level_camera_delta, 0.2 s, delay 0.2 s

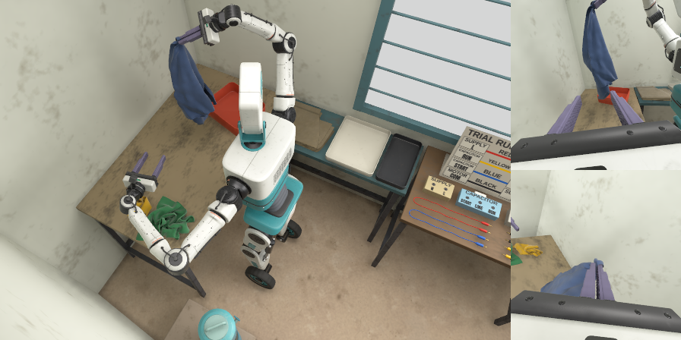R -345 1060 1274, -86 50 10, -18 -49 85, 4. L -492 1369 907, 22 17 96, 97 1 -23, 70. Base. Camera 2596, -4 85 52, 100 4 0

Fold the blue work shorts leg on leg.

R501502499518492499496 L500500500 B500500500
